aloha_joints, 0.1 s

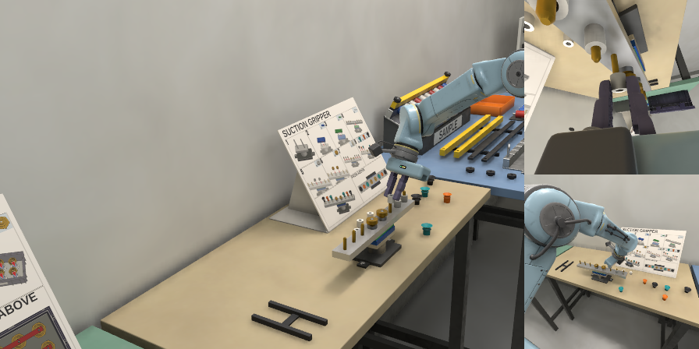R joints 24 39 7 86 10 71 51, 625 -96 130, 13 48 -87, -97 26 0, 16. Torso joints 498. Base. Camera 28 1241 715, 56 -76 -34, -81 -58 -5
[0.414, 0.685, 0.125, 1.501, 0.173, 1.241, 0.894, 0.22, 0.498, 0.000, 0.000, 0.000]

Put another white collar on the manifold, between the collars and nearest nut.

[0.414, 0.691, 0.125, 1.505, 0.179, 1.229, 0.891, 0.00, 0.498, 0.000, 0.000, 0.000]
